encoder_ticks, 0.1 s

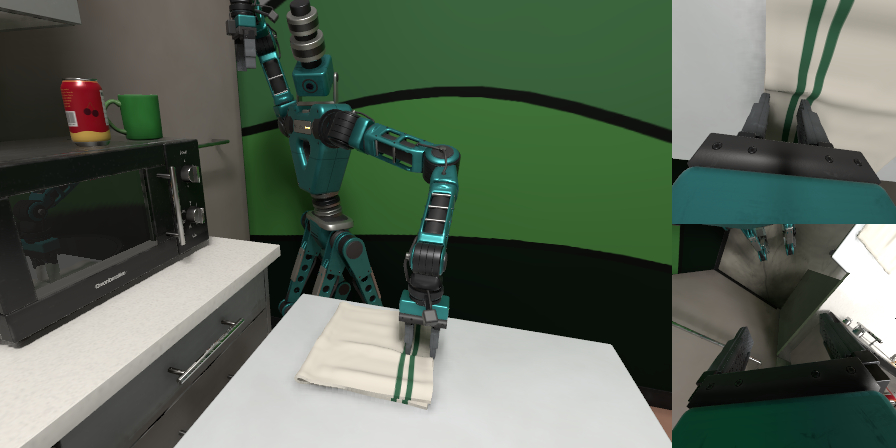R joints 161 1 -110 67 -19 107 -116, 281 33 1362, 0 0 -100, 0 100 0, 94. L joints 115 119 -139 72 -94 61 4, 111 678 758, 0 0 -100, 71 -71 0, 40. Torso joints 214. Camera 573 1191 1259, -43 -85 -31, -89 45 0
3883,2058,802,2808,1835,3261,727,94,3356,3407,465,2871,977,2743,2098,40,214

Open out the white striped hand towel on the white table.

3882,2055,802,2804,1836,3263,727,94,3358,3408,460,2869,977,2739,2095,30,214
